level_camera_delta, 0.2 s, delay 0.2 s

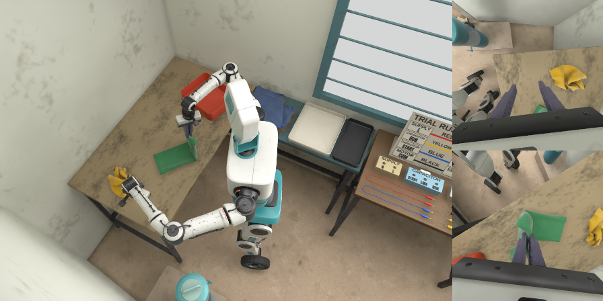R -279 1591 1076, -13 99 -6, -91 -14 -38, 8. L -499 1605 694, -8 98 16, -91 -13 40, 60. Base. Camera 2596, -4 85 52, 100 4 0

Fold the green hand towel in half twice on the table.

R507500509501502500499 L499500509500502500500 B500500504
